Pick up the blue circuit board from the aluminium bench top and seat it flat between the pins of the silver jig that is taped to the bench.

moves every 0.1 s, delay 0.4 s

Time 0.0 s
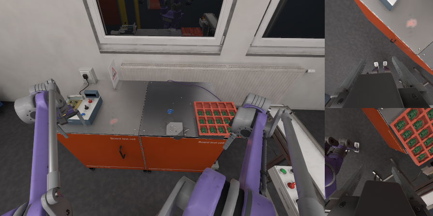C547 R582652335500600500574500567080e522562256 L399649349500600499574500568080e443590256

hold
R497501504500497500500
R492504511500493500496
R484508523500486500500
R475512535500479500492
R469514544500473500500
R466515549500471500496
R465516550500470501500
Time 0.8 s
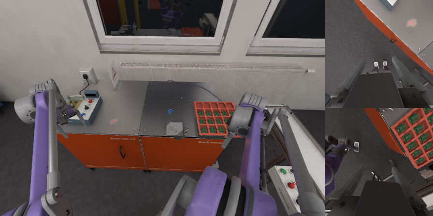C547 R580653339500600500569500572077e523562257 L399649349500600499574500568080e443590256

R465518550501470501497
R466519549501469501500
R466519549501469500496
R466519549501470500500
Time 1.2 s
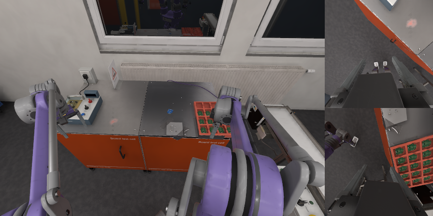C547 R567659357501600499536501593068e529561267 L399649349500600499574500568080e443590256

R466520549500470500497
R467521548500470501500
R467522548500470501496
R467523547501470501500
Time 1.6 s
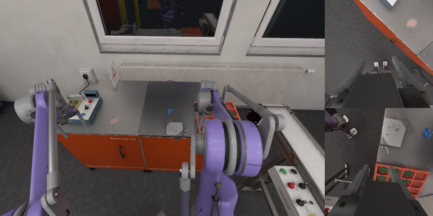C547 R553667378501600500491500600061e533565284 L399649349500600499574500568080e443590256

R467525547501470500500
R468526547501470500500
R468527546501470500500
R471527542501472501500
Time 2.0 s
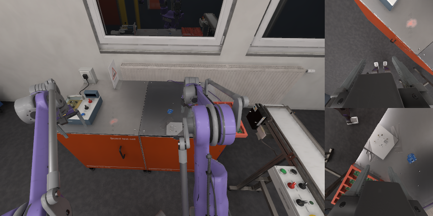C547 R539677399500600499449501586054e532573302 L399649349500600499574500568080e443590256

R475526536500475501500
R481520527500482500500
R488514518501490500500
R494507509
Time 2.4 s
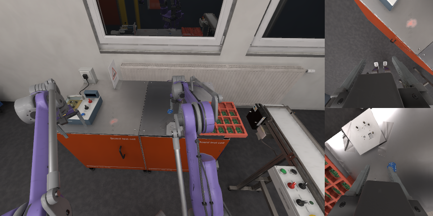C547 R525688418501600500417501555054e529588320 L399649349500600499574500568080e443590256

hold
R499500500
R500500500500500500500
hold
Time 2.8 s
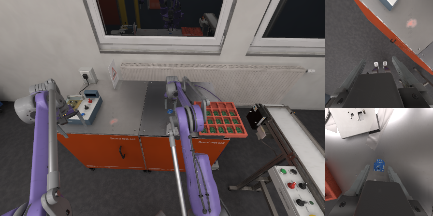C547 R519696429500600500406501535054e527602330 L399649349500600499574500568080e443590256

R500502500
R501504500
R501505500
R501506500
R501506500
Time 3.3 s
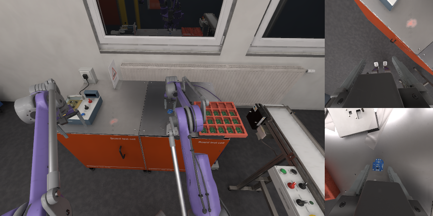C547 R518696429500600500406500535054e526603331 L399649349500600499574500568080e443590256

R501506501
R501506501
R501506500
R501505500
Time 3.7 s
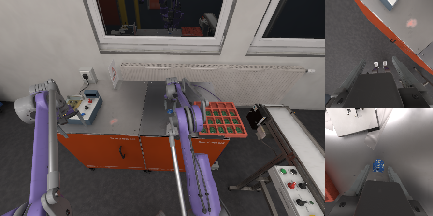C547 R518698429500600500406500535054e527604331 L399649349500600499574500568080e443590256

R500505500
R500504500
R500503500
hold
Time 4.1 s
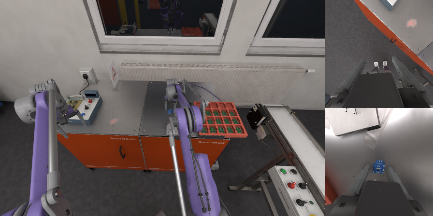C547 R519701429500600500406500535054e527605332 L399649349500600499574500568080e443590256

hold
R500501500500500500478
hold
hold
hold
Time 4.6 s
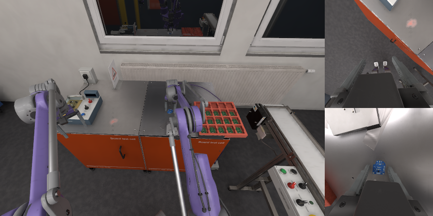C547 R519702429500600500406500535054e527606332 L399649349500600499574500568080e443590256

hold
hold
R500501500500500500490
hold
hold
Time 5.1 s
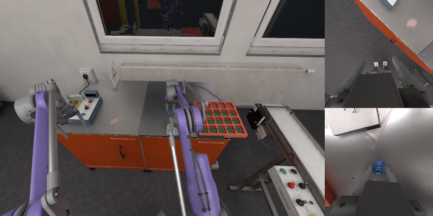C547 R519702429500600500406500535037e527606332 L399649349500600499574500568080e443590256

hold
R500500500
R500497500
R500492499500505500500
R500486497500514500500
R501481493500525500500
R501480487500536500500
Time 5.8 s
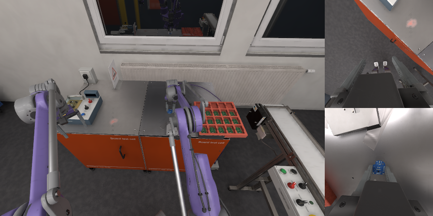C547 R519702429500600500406500535037e527606332 L399649349500600499574500568080e443590256

R502481482500543500500
R502484479500546500500
R503488477500547500500
R503492475499546500500
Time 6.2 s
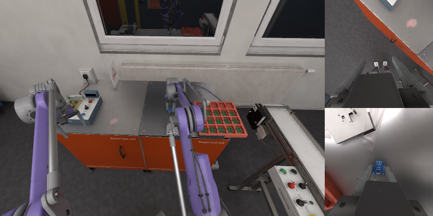C547 R519697428500600500415500553037e527602330 L399649349500600499574500568080e443590256

R504495474499546500500
R503496474499546500500
R503497474500546500500
R503499474500546500500
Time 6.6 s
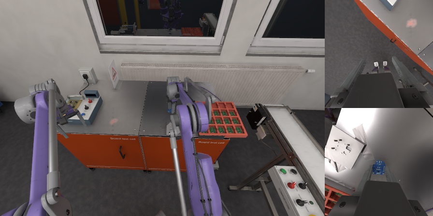C547 R519690419500600501465500594037e527592323 L399649349500600499574500568080e443590256

R503501474499547500500
R503503474499547500500
R503505474500546500500
R503506475500546500500
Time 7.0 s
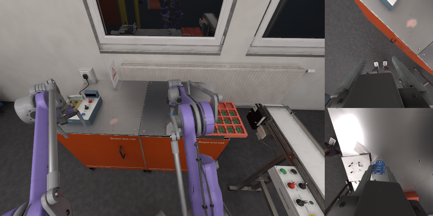C547 R521688409500600500532500595037e527584315 L399649349500600499574500568080e443590256

R503507477499543500500
R502510481499537500500
R501510487500528500500
R501508493500517500500
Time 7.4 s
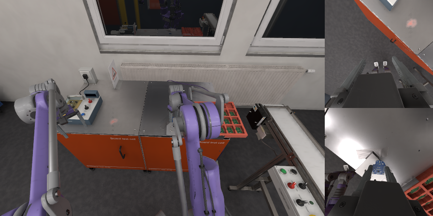C547 R522689398500600500584500554037e527578308 L399649349500600499574500568080e443590256

R500505497
R500502499500502500500
hold
R500500500
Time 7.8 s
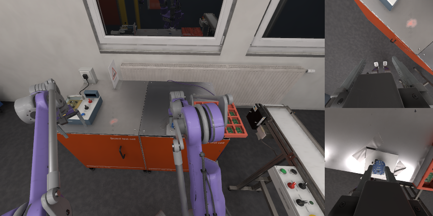C547 R523693390500600500600500502037e527576305 L399649349500600499574500568080e443590256

hold
R500501500
R500503499
R500505499
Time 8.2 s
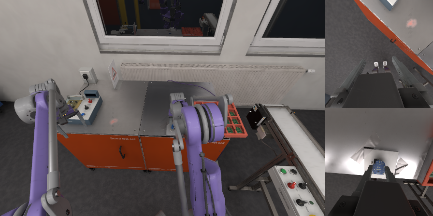C547 R523694389500600500600500496037e527576305 L399649349500600499574500568080e443590256

R499506499
R499506500
R500506500
R500505500
R500504500
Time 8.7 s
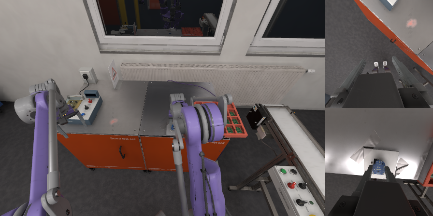C547 R523695389500600500600500496037e527576305 L399649349500600499574500568080e443590256

hold
R498501499
hold
R498501499
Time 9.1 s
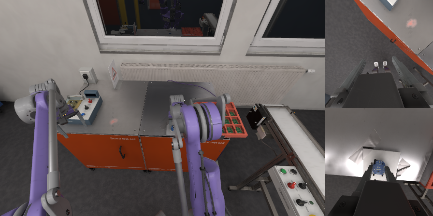C547 R523698389500600500600500496037e527577307 L399649349500600499574500568080e443590256

hold
hold
R500500500
hold
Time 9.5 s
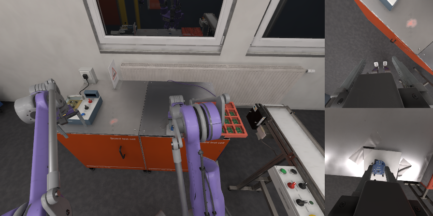C547 R523698388500600500600500496037e527577307 L399649349500600499574500568080e443590256

hold
hold
R500500500500500500514
R500500500500500500513
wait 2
R500499500
R500494500
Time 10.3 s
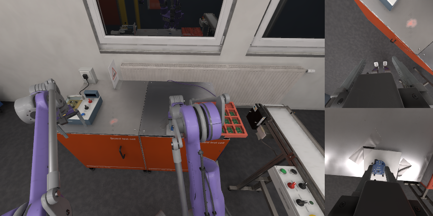C547 R523698388500600500600500496037e526577307 L399649349500600499574500568080e443590256

R499487499500500500510
R500477499
R500468500
R500461500
R500459500
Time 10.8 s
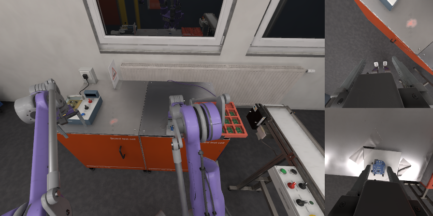C547 R523698388500600500600500496050e527577306 L399649349500600499574500568080e443590256

R500465500
R500475500
R500487500
hold
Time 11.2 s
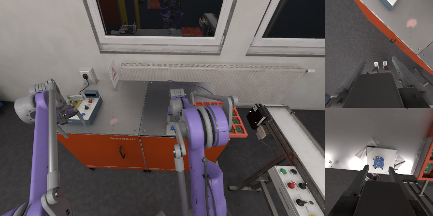C547 R522685388500600500600500496060e527572299 L399649349500600499574500568080e443590256

hold
hold
hold
hold
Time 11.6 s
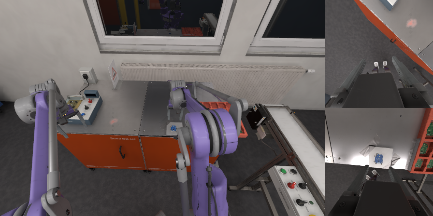C547 R522673388500600500600500496060e528569294 L399649349500600499574500568080e443590256

hold
hold
hold
hold
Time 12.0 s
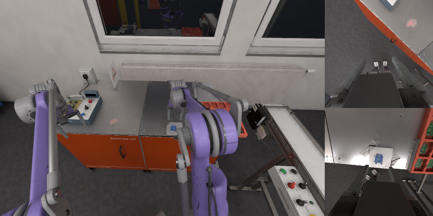C547 R523673388500600500600500496060e528569294 L399649349500600499574500568080e443590256

hold
hold
hold
hold
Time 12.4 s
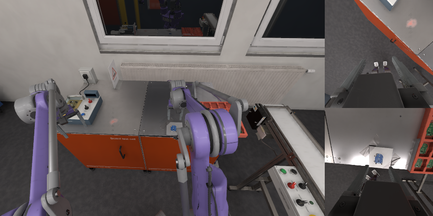C547 R523674388500600500600500496060e528569294 L399649349500600499574500568080e443590256

done
